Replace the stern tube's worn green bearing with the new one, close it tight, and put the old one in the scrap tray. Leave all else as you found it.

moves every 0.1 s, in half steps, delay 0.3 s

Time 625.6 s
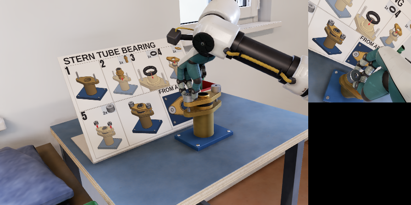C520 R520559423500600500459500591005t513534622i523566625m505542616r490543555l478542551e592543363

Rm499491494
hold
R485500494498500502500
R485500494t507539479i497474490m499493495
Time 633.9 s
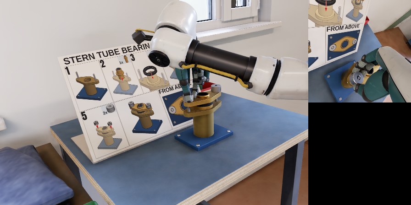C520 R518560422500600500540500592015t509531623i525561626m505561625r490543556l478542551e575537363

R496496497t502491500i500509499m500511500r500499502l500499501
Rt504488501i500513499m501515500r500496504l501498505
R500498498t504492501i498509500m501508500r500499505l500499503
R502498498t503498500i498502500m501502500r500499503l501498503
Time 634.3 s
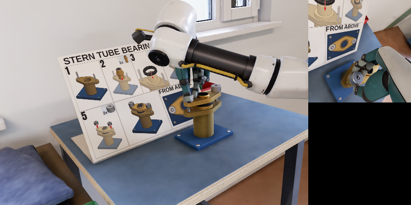C520 R518560422500600500541500591020t509529624i526564626m505563625r490543556l478542551e575536363

Rt502501500i498499500m501498500r500501504l501498503
hold
Rr500501503
R502496498t501500500r500500502l500500502
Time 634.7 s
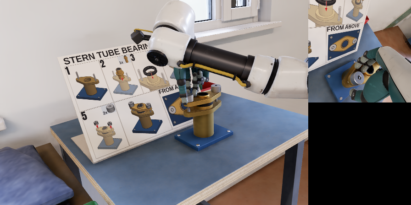C520 R517560422500600500541500591042t513518624i525576625m506576625r490541561l478540555e574536363

hold
hold
Rr500499501l500501501
hold
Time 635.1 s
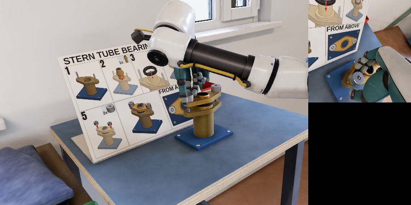C520 R517560422500600500541500591041t514519624i524575625m507574625r490541564l479538558e574536363

R501490496
R501478496
R502466498500496502500
R506462501500490502500
R513468506500482500500
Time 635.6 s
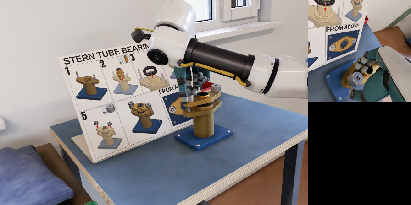C520 R518559422500600500541500591041t515519624i524575625m507574625r490540566l479539560e574536363

R521482511502472498500
R524494514502464500500
R527498512500460500500
R527498512500462500500
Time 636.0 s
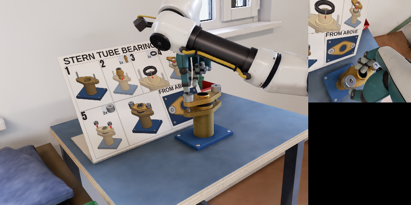C520 R519552423499600500532501595041t515519624i524575625m507574625r490540566l479539560e575536364

R526496516500462500500
R524496516500462500500
R524496516500462500500
R524496514500464500500
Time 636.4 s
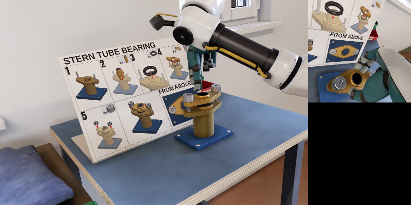C520 R524553426499600500508500600041t515519624i524575625m507574625r490540566l479539560e584540366

R524496516500462500500
R524496516500462502500
R524496516500462502500
R524496516502462500500
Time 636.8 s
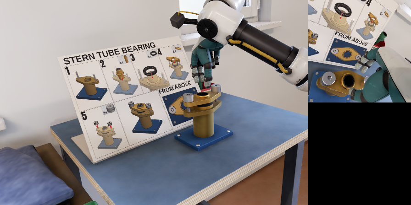C520 R529552430500600499481501598041t515519624i524575625m507574625r490540566l479539560e594543372

R522498515502462500500
R522500513500462500500
R523502511500464500500
R519506509500470500500
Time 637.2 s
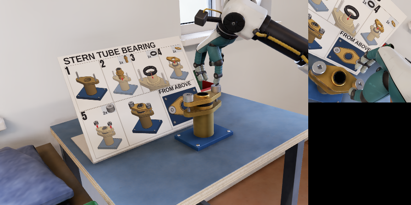C520 R535552434500600500451500587041t515519624i524575625m507574625r490540566l479539560e609543383

R512514504498482500500
R504518501
R498518498
R498516498
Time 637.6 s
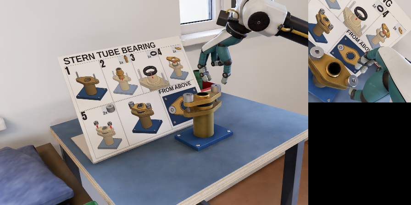C520 R539554437500600500432500573041t515519624i524575625m507574625r490540566l479539560e626537399

R498516498
R500514498
hold
hold
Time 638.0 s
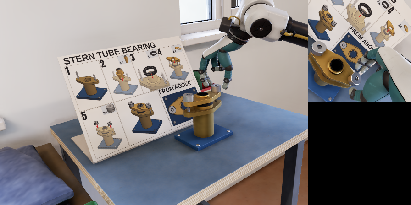C520 R539558437500600499431501573041t515519624i524575625m507574625r490540566l479539560e629536399

hold
hold
hold
R494498499
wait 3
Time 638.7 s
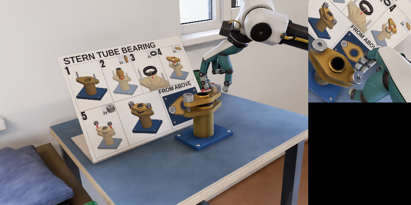C520 R540559437500600499431501573041t515519624i524575625m507574625r490540566l479539560e630537398

Rt500504500i500495500m500496500
hold
Rt500504500i500495500m500496500
Rt500503500i500496500m500496500
Rt500503500i500496500m500496500
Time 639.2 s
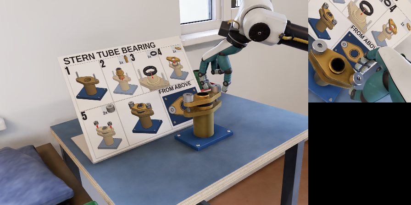C520 R539560437500600499431501573040t515519624i524575625m507574625r490540566l479539560e629537398

Rt500503500i500495500m500496500
Rt500503500i500495500m500496500
Rt500504500i500495500m500496500
Rt500504500i499500500m500496500
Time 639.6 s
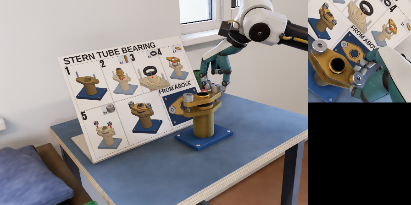C520 R539560437500600499431501573028t515524624i524567625m506568625r490540566l479539560e629537398

Rt501508498i499495498m500496498
Rt503529489i498485494m499487494r500500498l500500498
Rt504538482i497480492m499482491r500500497l501500497
R498496498t504537483m499483492
Ri497480493m499482492r500500497l501501497
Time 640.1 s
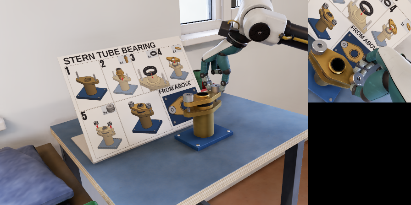C520 R539560437500600499431501573021t515528624i523563625m507563625r490540566l479539560e629537398

Rr500500497
Rm499482491l500500498
Rr499500497l500500498
R498496498500506500500
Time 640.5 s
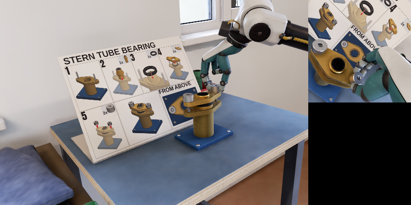C520 R539560437500600499431501573018t515529624i524562625m506563625r491540562l479540556e629537398

R499498496500516500500t505539481i496479491m498481490r500501497l500501498
R501498496500518500500t506541479i495478490m498479489l500501498
R501498496500512500500
Rt509544475i495475488m503479488r499501499l500501499
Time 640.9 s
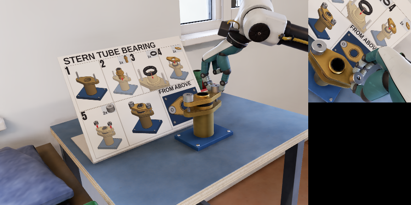C520 R539560437500600499434501575018t515529624i525562625m507563625r490540559l479540553e628537397

Rt511548471i498470486m505479488l500501499
Ri495472487r500501499
R498498498500506500500m502478487r500502499
R496498497500516500500i492471486
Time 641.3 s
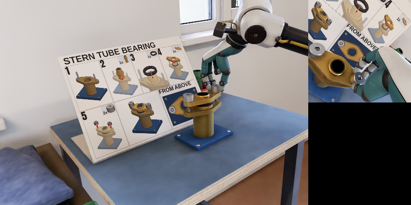C520 R539560437499600499439500579016t512530623i524562625m500560624r490541557l478541552e626539394

R497498495500518500500
R497498495498512500500
R497498495498504500500i494469484m499477487
hold
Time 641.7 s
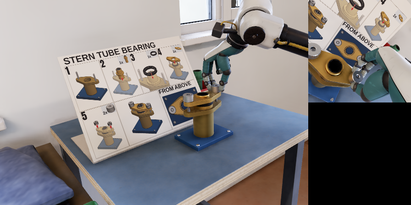C520 R540560437500600500445500584016t515531623i526563626m506561624r490543556l478542551e624540392

hold
R495498495498512500500
R493498493498520500500
R493498493500516500500
hold
